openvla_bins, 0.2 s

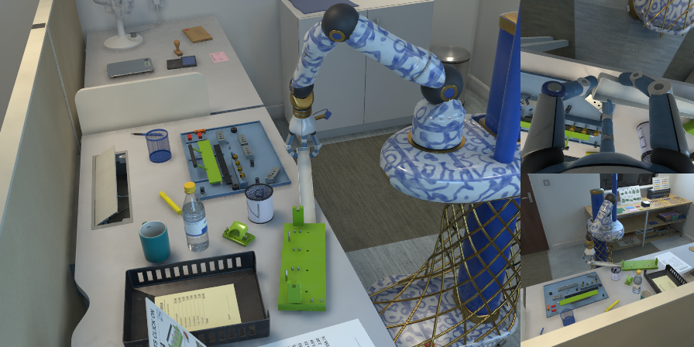R 144 -74 1968, 7 77 63, -11 64 -76, 40, tips 0 -25 145, 26 12 146, -27 16 145. Base. Camera 1106, -6 -84 -54

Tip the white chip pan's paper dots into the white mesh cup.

128 128 128 128 128 128 45 128 128 128 128 128 128 128 128 128 128 128 128
